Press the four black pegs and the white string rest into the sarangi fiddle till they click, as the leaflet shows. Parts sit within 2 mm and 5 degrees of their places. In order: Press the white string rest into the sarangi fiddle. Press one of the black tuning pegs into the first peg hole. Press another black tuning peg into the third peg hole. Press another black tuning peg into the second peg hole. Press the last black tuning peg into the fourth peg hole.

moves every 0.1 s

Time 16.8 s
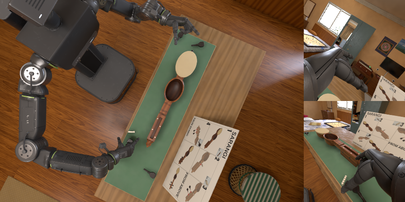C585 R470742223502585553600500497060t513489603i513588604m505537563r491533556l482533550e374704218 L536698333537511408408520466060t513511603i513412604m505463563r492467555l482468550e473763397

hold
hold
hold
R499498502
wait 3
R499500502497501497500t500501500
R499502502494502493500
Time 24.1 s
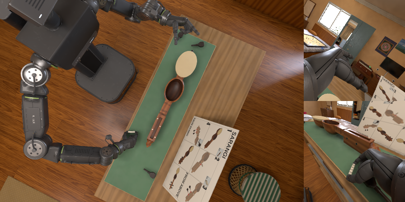C585 R471767229502585553600500497020t513517605i512563606m506537563r491534556l482533550e376713219 L536698333537511408408520466060t513511603i513412604m505463563r492467555l482468550e473763397

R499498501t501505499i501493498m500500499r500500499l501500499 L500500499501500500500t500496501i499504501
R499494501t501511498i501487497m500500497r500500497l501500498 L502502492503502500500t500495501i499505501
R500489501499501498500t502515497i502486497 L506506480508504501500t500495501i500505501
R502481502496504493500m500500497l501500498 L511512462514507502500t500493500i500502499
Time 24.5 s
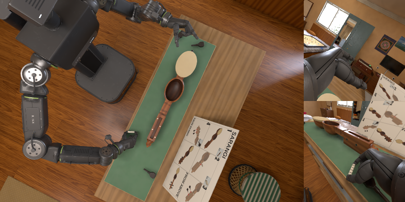C585 R471765229503585552600499496019t513517605i513561605m506537560r492534553l482533548e375712219 L537699330535516408407521469050t513505604i513421607m505463563r492467555l482468550e474762397

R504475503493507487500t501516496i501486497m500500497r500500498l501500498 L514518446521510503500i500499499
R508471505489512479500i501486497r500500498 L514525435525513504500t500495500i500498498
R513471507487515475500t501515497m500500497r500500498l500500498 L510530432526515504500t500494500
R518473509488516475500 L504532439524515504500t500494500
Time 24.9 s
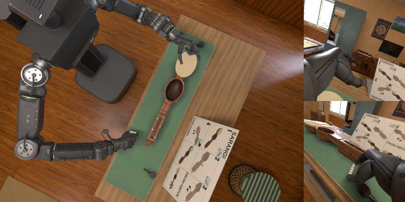C585 R475758230527588539596478485018t513518604i512561605m506537556r492534551l482533546e369709219 L541708310521540411404523488042t513497604i513421605m505463563r492467555l482468550e485755391

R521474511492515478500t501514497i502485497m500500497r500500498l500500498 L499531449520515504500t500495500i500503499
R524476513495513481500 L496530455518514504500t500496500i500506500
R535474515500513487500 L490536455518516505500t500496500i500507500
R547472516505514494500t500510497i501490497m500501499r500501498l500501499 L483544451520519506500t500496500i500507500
